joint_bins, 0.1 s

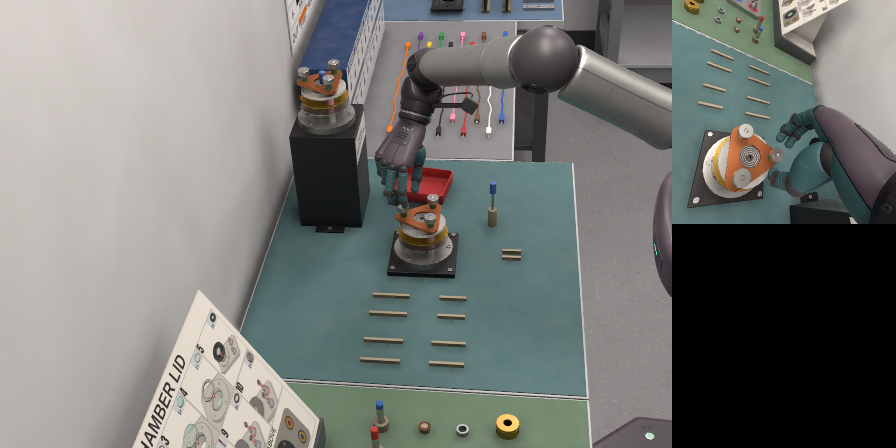R joints -12 59 -53 80 81 85 -125, 598 -58 146, 0 0 -100, 36 93 0, 36, tips 15 21 124, 24 72 126, 6 72 125, -10 40 66, -22 39 59. Torso joints 753. Base. Camera 308 1378 1180, 23 -77 -60, -97 -23 -8

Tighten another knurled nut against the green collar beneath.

131 132 130 121 127 134 123 97 128 128 128 128 128 128 128 128 128 128 128 128 128 128 128 129 128 128 128
